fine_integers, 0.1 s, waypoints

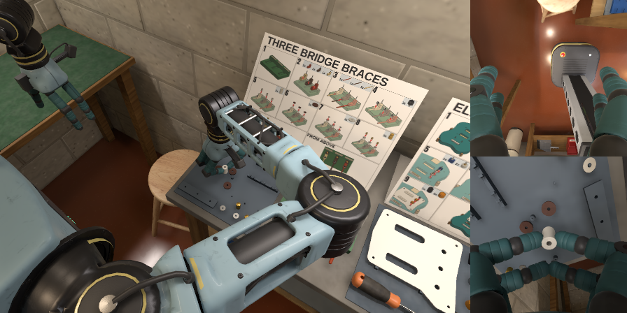R 453 -103 911, 1 0 -100, -91 43 -1, 8, tips 19 -11 109, 19 13 109, -19 6 108, -19 -6 108. L 318 251 1047, 0 0 -100, 0 -100 0, 112, tips 19 66 131, 19 -66 131, -19 -66 131, -19 66 131. Base. Camera 93 -344 1553, 51 29 -81, 52 -86 2
45277,-10315,91138,-16790,26439,-11,783,1860,-1147,10881,1857,1256,10923,-1857,633,10767,-1857,-626,10763,31828,25083,104661,31392,0,-39,11170,1856,6611,13104,1857,-6613,13101,-1857,-6613,13102,-1857,6614,13101,0,0,0

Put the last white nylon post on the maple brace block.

46788,-14275,93534,-16560,26696,27,0,1860,-806,10692,1857,755,10635,-1857,428,10603,-1857,-422,10599,31838,25089,104677,31408,1,-15,11170,1856,6611,13104,1857,-6614,13101,-1857,-6614,13101,-1857,6613,13101,10,-27,2
